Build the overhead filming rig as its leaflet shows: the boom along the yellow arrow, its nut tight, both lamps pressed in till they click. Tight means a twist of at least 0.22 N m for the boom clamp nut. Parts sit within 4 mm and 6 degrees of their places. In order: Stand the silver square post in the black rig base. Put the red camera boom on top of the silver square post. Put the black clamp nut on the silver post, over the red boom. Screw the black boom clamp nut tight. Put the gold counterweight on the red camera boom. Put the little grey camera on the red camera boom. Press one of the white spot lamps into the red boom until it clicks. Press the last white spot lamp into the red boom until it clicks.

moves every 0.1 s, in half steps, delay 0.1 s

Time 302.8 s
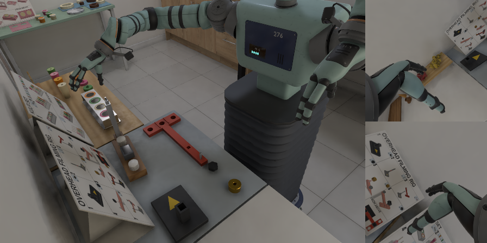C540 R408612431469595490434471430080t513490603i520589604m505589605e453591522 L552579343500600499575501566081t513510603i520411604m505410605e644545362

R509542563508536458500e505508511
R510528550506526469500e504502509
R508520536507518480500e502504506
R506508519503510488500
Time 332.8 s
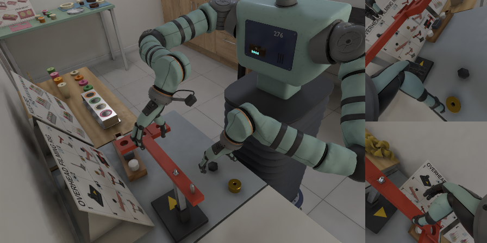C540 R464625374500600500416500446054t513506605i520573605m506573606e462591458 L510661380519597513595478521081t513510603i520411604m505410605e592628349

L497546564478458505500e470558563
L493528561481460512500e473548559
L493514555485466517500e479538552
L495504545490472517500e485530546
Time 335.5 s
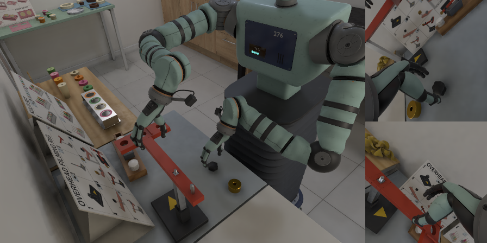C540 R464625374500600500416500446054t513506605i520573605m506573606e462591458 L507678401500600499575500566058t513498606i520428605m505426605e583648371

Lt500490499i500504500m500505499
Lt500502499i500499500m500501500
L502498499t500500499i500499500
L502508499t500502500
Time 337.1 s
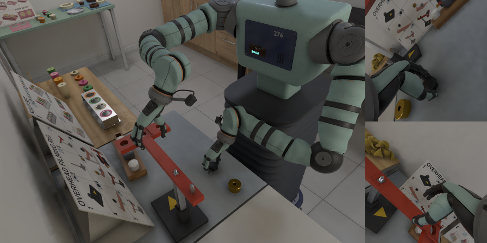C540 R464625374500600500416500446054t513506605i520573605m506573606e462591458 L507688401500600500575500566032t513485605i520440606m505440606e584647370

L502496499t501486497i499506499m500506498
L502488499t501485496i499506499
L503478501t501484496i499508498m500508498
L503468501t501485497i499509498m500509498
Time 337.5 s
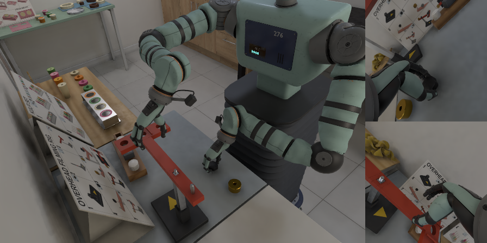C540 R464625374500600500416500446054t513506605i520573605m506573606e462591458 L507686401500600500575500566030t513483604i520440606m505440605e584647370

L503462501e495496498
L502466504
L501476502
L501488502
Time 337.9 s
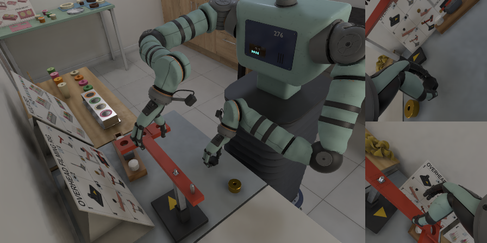C540 R464625374500600500416500446054t513506605i520573605m506573606e462591458 L507680401500600500575500566030t513483604i520441605m506441605e583647370

hold
hold
R503494512498486501500t500497500i500503500m500502500
R503490523498468501500t500492500i500508500m500508500
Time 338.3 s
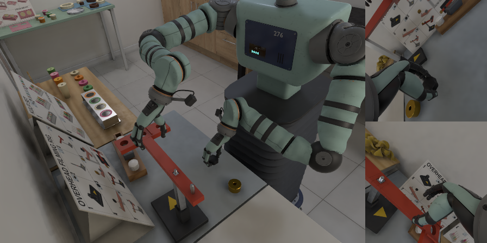C540 R464625375500600500418500442055t513506605i520573606m506573606e461592460 L507679401500600500575500566030t513484604i520441605m506441605e583647371

R502488532500454500500t500488500i500511500m500511500
R502486536502444499500
R501486539500440500500
R502486540500440500500i500501500
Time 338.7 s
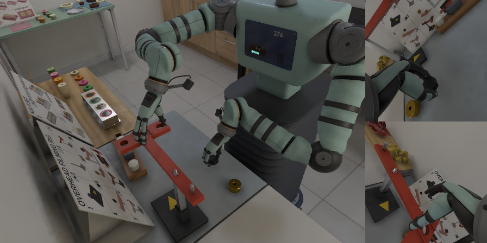C540 R464622382499600500447499415077t513494605i520584605m506584606e455595472 L507679401500600500575500566030t513484604i520441605m506441605e583647371

R503486538502440499500e487522551
R504486535502440499500
R504486535499438498500
R503486538499438498500
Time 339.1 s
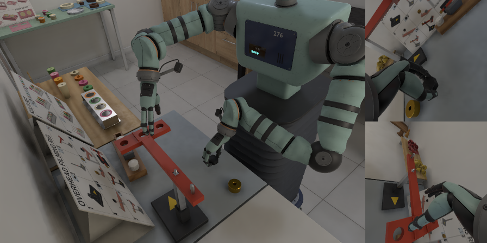C540 R465620390499600499491499400078t513494605i520584606m506584606e453598483 L507679401500600500575500566030t513484604i520441605m506441605e583647371

R503486538502440499500
R503486538502440499500
R505490537502440499500
R503498533502444499500
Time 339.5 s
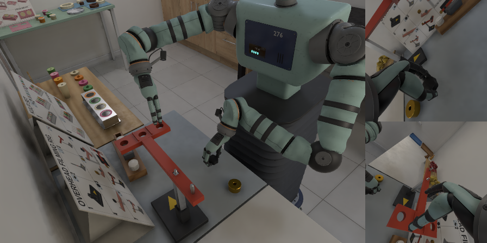C540 R465618399499600499537500407078t513494605i520584606m506584606e452599488 L507679401500600499575500566030t513484604i520441605m506441605e583647371

R503516523501460497500
R504532514499478498500e506532500
R502534506500490500500e508532499
R503528501
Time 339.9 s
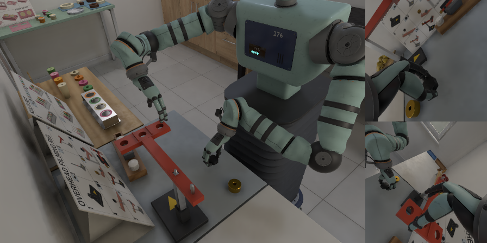C540 R465624402500600499555499417078t513494605i520584606m506584606e453605488 L507679401500600500575500566030t513484604i520441605m506441605e583647371

R503514501
hold
R503498501
hold
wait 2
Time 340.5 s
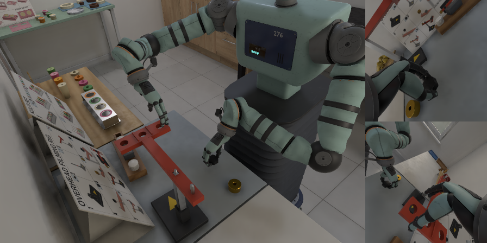C540 R465626402500600499555499417078t513494605i520584606m506584606e454606489 L507679401500600499575500566030t513484604i520441605m506441605e583647371

R504496498
R506496498
Lt502484496i499507498m499508497
hold
hold
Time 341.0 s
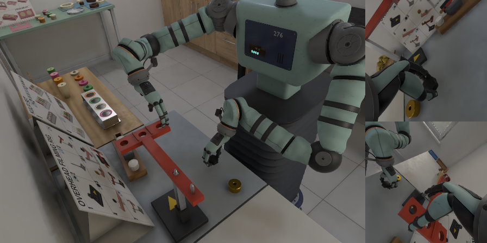C540 R466626402500600499555499417078t513494605i520584606m506584606e454606488 L507679401500600499575500566030t514483604i520441605m505441605e583647371

R503510501 L502484490500508500500
R501524502 L503466477500516500500
R501536502 L505446461500524500500
R503542501 L505430450500532500500e514438425
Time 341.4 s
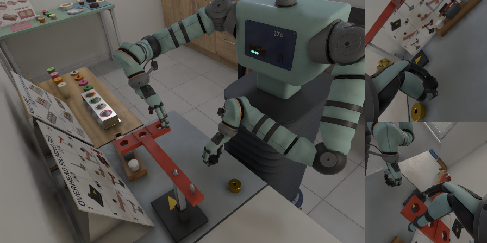C540 R465631402500600499555499417078t513494605i520584606m506584606e454609489 L508673396500600499582501557030t514483604i520441605m505441605e585642363

R505536502 L506420441500532500500e516426419
R503524503t500502500i500498500m500498500 L503416436500528500500
R503512501t500508500i500492500m500492500 L492414436
R503504501t500512500i500489500m500489500 L482414438500496500500
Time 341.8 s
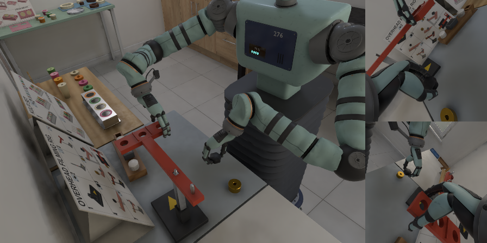C540 R466637402500600499555499417072t513497605i520581606m506582606e456613490 L507655382499600499592501540030t514483604i520441605m505441605e588627349

Rt500511500i500490500m500489500 L471414443500478500500
Rt500510500i500490500m500489500 L464416446500462500500
Rt500502500i500499500m500498500 L461420449499450498500t500485497
Rt500508500i500497500m500496499 L458422452497440499500
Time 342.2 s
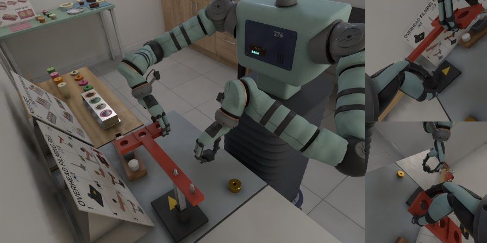C540 R466638402500600499555499417053t513506605i520572606m506572606e456613490 L500637370500600500578500563029t514483604i520441605m505441605e578614345

Rt501516498i499494499m500493498 L458426457498436501500
Rt501519498i499492499m500491498 L456430458498436501500
R503492501t501520497i499490499m499489498 L454438459497436499500e433396515
R503488501i499489499m499488498 L454446459497436499500e439382521
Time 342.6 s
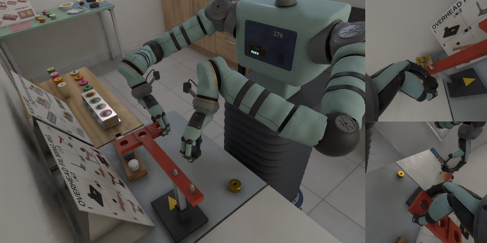C540 R466638402500600499555500417051t513508605i520571605m506571605e456613490 L490623360501600500539500592030t513483604i520441605m505441605e563594346

R501486502 L455462460498440501500e444396532
R501488502 L458482468499448503500e446428542
R503490501 L472502479499464503500
R503492501500500500500 L485520491498482501500
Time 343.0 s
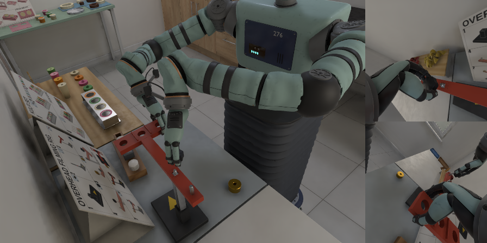C540 R465636402500600500555500417051t513508604i520571605m505571605e456612490 L480619352501600500501500600030t513483604i520441605m505441605e552577354

R503494501 L497530497498494501500
L503526501
L505514502
hold
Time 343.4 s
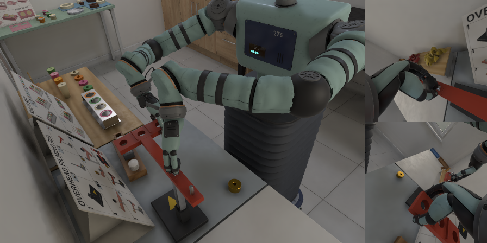C540 R465636402500600500555500417051t513508604i520571605m505571605e455612490 L480624352501600499498501600030t513483604i520441605m505441605e551581354

hold
hold
L503500501501500502500t499484497i499507499
L504502498
L504504498
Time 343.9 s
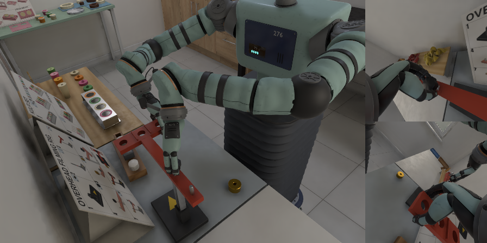C540 R465636402500600500555500417051t513508604i520571605m505571605e455612490 L480625352501600499498501600030t512483604i520441605m505441605e551581354

L503506501
L503506501
L503506501
Lt502484496m501508497
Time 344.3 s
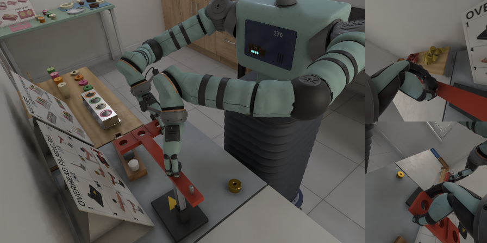C540 R465636402500600500555500417051t513508604i520571605m505571605e455612490 L480627352501600499498501600029t511483604i520441605m505441605e551582354

hold
hold
hold
hold
L505496502t503485497i498508498
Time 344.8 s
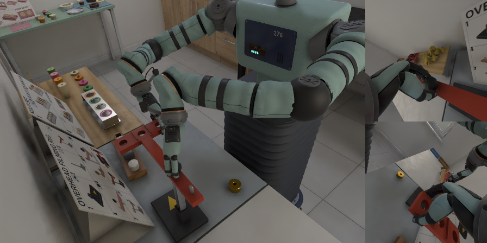C540 R465636402500600500555500417051t513508604i520571605m505571605e455612490 L480627352501600499498501600030t512483604i521441605m506441605e551583354

hold
hold
hold
L503500501t501476493i498511497m499511496
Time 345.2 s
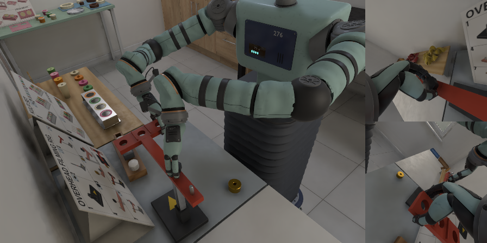C540 R465636402500600500555500417051t513508604i520571605m505571605e455612490 L480627352501600499498501600030t514483604i520441605m506441605e551583354

L503504501t502469490i498515496m499515495
Lt502469489m499515494
L503498501500504500500t502469489i498516495m500515494
L503500501500524500500
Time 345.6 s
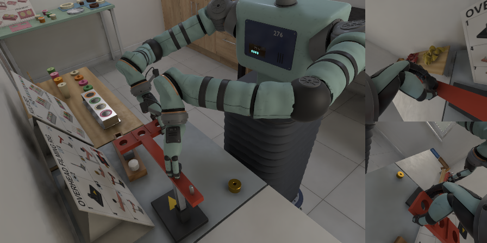C540 R465636402500600500555500417051t513508604i520571605m505571605e455612490 L480628352501600499499501600028t514483604i520441605m505442605e551583354

L503500501500550500500
L503500501502576499500
L503500501502594499500t502472491i498514496m500514495
L503500501501600502500
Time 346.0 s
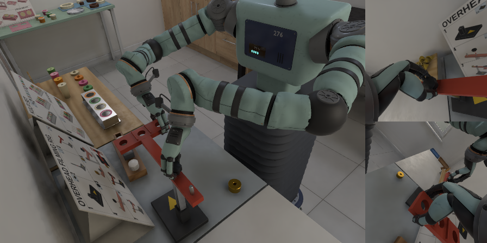C540 R465636402500600500555500417051t513508604i520571605m505571605e455612490 L480628351501600500550500587029t514483604i520441605m505442605e562590346

L503502501501602502500t501474492i498513497m500512496
L501502502500602500500t501476493i499512497
L501500502501602502500t500478494i499511497m500511496
L503500503501602502500t500479494m500510496
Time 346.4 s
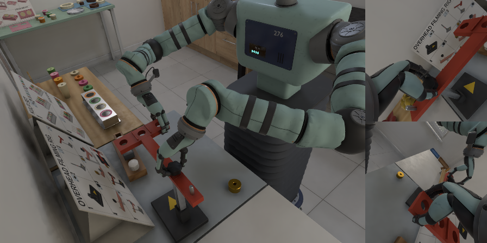C540 R465636402500600500555500417051t513508604i519571605m505571605e455612490 L480628351500600499596500527029t514483605i520441605m505441605e573596341

L502500504501600502500
L501500502500600500500t500478494m500511496
L502500504500602500500t501474492i498513497m500513496
L502500504503602501500t501471491i498515496m500514495
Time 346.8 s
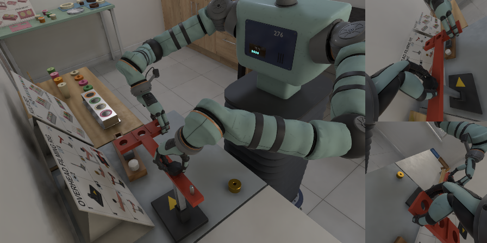C540 R465636402500600500555500417051t513508604i520571605m505571605e455612490 L479628351500600499592500461029t513483604i520441605m505441605e572599342

L502500504502598499500t502471490
L503500503500586500500
L504500505500570500500t501479494i498511497m500511496
L504500505500538500500t500493499i499504499m500504499
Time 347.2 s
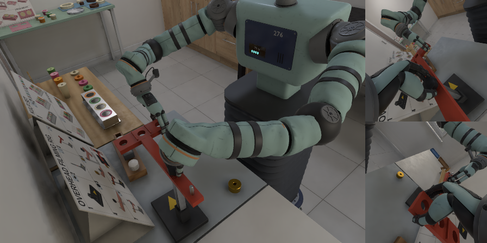C540 R465636402500600500555500417051t513508604i520571605m505571605e455612490 L479628352499600501547501412028t513482604i521441605m505441605e558596350

L503498503499508498500t500501500i500499500m500499500
L505498502499476498500t500501500i500498500
L505498502500448500500t500501500i500498500m500498500
L504498500500424500500t501501500i500497500m500498500
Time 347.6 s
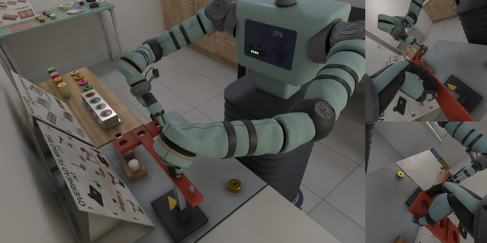C540 R465636402500600500555500417051t513508604i520571605m505571605e455612490 L479628352500600500550500413033t512485604i521440605m505440605e556595352

L504496500500408500500t501504500i500494500m500494500
L505494502500402500500t500505500i499493500m500493500e564512466
L503494503501400502500t500503500i499495500m500494500
L501494502499400503500m500498500
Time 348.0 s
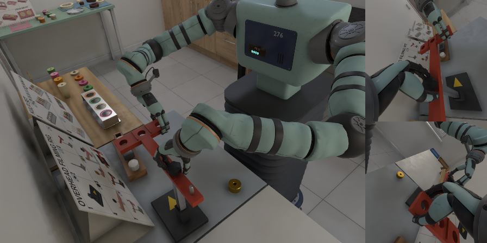C540 R465636402500600500555500417051t513508604i519571605m505571605e455612490 L480628352500600500597500475044t513489605i520433605m505432605e573598342

L501494502501400502500
L502496504501400502500
L502496504500400500500
L501496502500400500500e450480521
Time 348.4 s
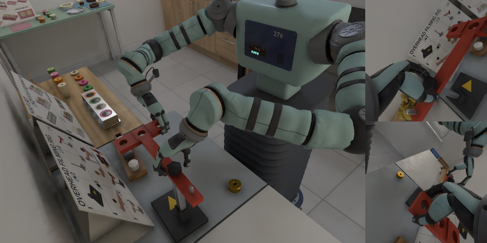C540 R465636402500600500555500417051t513508604i520571605m505571605e455612490 L480628352500600500591500540044t513489604i520432605m505432605e573594341

L501496502500400500500
L502496504499400498500
L502496504497402499500t500496500i500503500m500503500
L503496501497414499500t500491500i500508500m500508500
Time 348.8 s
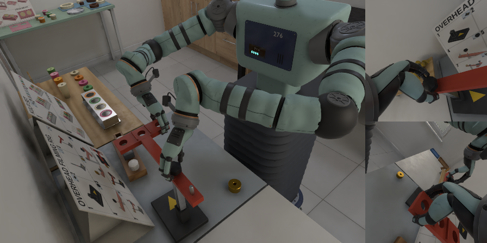C540 R465636402500600500555500417051t513508604i520571605m505571605e455612490 L480628352499600500530500596043t513489605i520433605m505433605e558586348

L503494501499432498500t500496500i500502500m500501500
L503494503499462498500t500487498i499506499m500506499
Lt500501500i500504500m500504500
Li500505500
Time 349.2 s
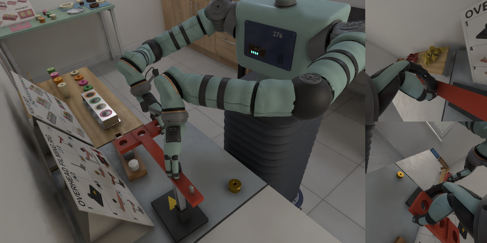C540 R465636402500600500555500417051t513508604i520571605m505571605e455612490 L480628352500600499498501600032t513483604i520438605m505439605e551581354

L503496501500500500500t500495500i500502500m500501500
L503496501500504500500t501480496i499506499m500506498
L502498504500526500500t503470490i499511497m499511496
L503498503500552500500t503469489i499514496m499513495
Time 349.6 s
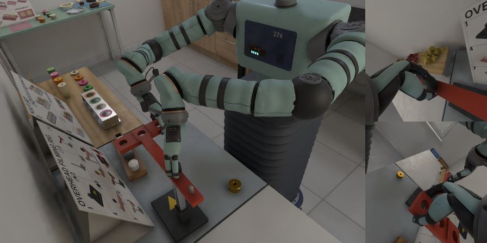C540 R465636402500600500555500417051t513508604i519571605m505571605e455612490 L480627352500600499502501600030t513482605i520439606m505439605e552581354

L504498500500576500500t503469488i498517495m500515494
L504498498502592499500
L504498498502598499500
L502498499501600502500t502472490i498516496m500514495
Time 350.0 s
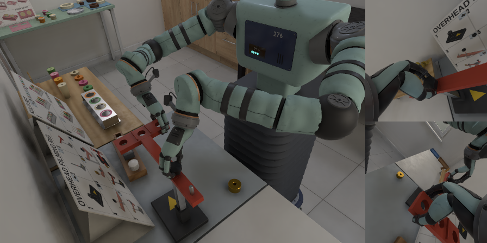C540 R465636402500600500555500417051t513508604i519571605m505571605e455612490 L480628352501600500566500575028t513480604i520439605m505440605e565591344

L503498501501602502500t502474491i498515496m500513496
L503498501501602502500t502476492i498514497m500512496
L503498501501600502500t501478493i498513497m500511496
L503498501501600502500t501480494i498512497m500510497
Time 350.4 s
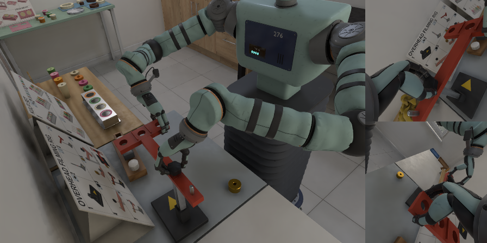C540 R465636402500600500555500417051t513508604i519571605m505571605e455612490 L480628352500600499598500517029t513480604i521439605m505439605e573595341

L502498499502600499500t501481494i498511497
L500498500502600499500t501481495
L501498502500602500500
Rt500520498m500489498 L501498502500600500500t501475492i498515497m500512496
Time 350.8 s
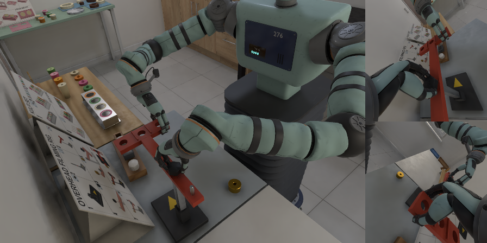C540 R465636402500600500555500417051t513508604i520571605m505571605e455612490 L480628351500600500577500436029t514481604i520439605m505440605e566598345

L501498502500586500500t501472490i498515496m500513495
L502498504500566500500t501479494i498512498m500510497
L504498505500538500500t500493499i499504499m500504499
L503498503497508499500t500501500i500499500m500499500
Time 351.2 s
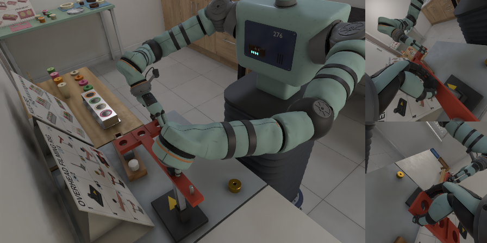C540 R465636402500600500555500417051t512508605i519571605m505571605e455612490 L479628351499600501537502407029t514481605i520439605m505440605e553593353

L503498503497474499500t500501500i500498500m500498500
L504498500499448498500t500501500i500498500m500498500
L504496500500424500500t500501500i500497500m500497500
L504496500500408500500t500506500i500494500m500495500
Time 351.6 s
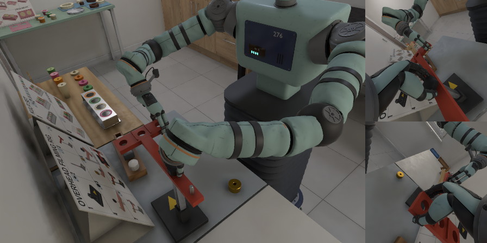C540 R465636402500600500555500417051t512508605i519571605m505571605e455612490 L479628351500600500568500427035t513484605i520436605m505437605e563597346

R503496503 L505496502501402502500t500507500m500495500
L503498503501400502500t500505500i500498500m500497500
L502498504501400502500t500502500
L502496504501400502500e507482495
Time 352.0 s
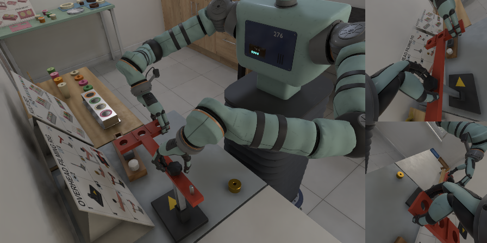C540 R466636402500600500555500417051t512508605i519571605m505571605e455612490 L480628351500600500599500484045t513490605i520432605m505433605e573597341

L502496504500400500500
L502496504500400500500t500499500
L502496504500400500500
L501496502498400501500
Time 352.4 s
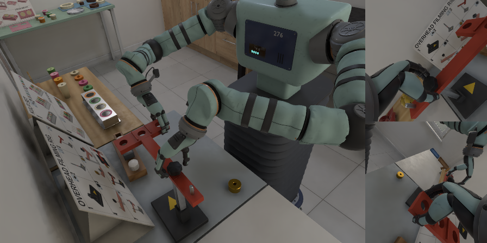C540 R465636402500600500555500417051t512508605i519571605m505571605e455612490 L480628352500600501582500557044t513489605i520432605m505433605e572592341

L501496502497400499500
L501496502499402498500t500497500i500503500m500503500
L503496501499414498500t500492500i500509500m500508500
L503496501497432499500t500497500i499502500m500501500
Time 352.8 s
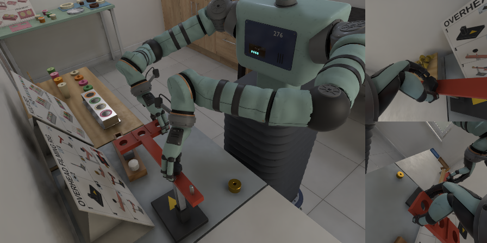C540 R465636402500600500555500417051t512508605i519571605m505571605e455612490 L480628352499600500515500599038t513486605i520435605m505436605e555583351

L503494503497462499500t500487498i499506499m500506499
L503494503499488498500t502477494i499510498m500510497
L503496501499498498500t503469489i499514496m500514495
hold
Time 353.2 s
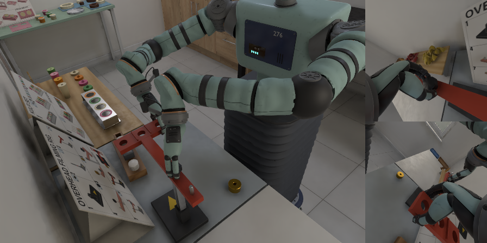C540 R465636402500600500555500417051t512508605i519571605m505571605e455612490 L480628352500600499498501600030t512482604i520439605m505440605e552580354

L503496501500504500500t504470489i498515496m500513496
L503496501500526500500
L502496499502552499500
L504496498502576499500m499514495
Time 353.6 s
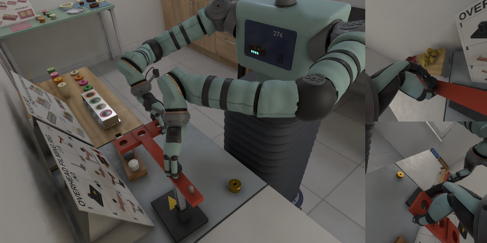C540 R465636402500600500555500417051t512508605i519571605m505571605e455612490 L480628352500600500518500598029t512481604i520439605m506440605e555583351

L504496500500594500500t503472490m499513495
L503498501500600500500t503474491i499514497m499511496
L503496501500602500500t502476492i499513497
L503496503501602502500m500510497
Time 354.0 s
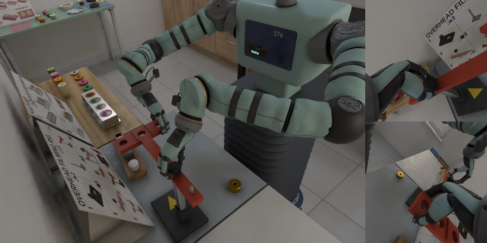C540 R465636402500600500555500417051t512508605i519571605m505571605e455612490 L480628352501600499579500561029t513481604i520439605m504440605e569591342

L503496501501602502500t502477493
L503496501501602502500t502478493i498512497m501509497
Rt502520498i500490500 L503496501501600502500
L503496501500600500500
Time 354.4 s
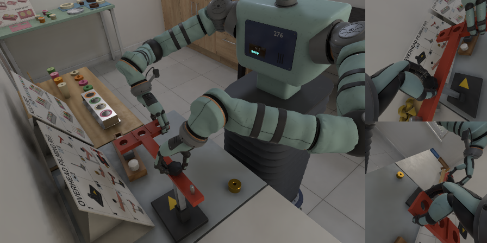C540 R465636402500600500555500417051t512507605i519571605m505571605e455612490 L480628351500600499600500498029t513481604i520439605m505440605e575595340

L501496502500602500500t501478493
L501496502500602500500t501475492i499514497m500511496
L502496504500598500500t501474491i499515496m500512496
L502496504500586500500
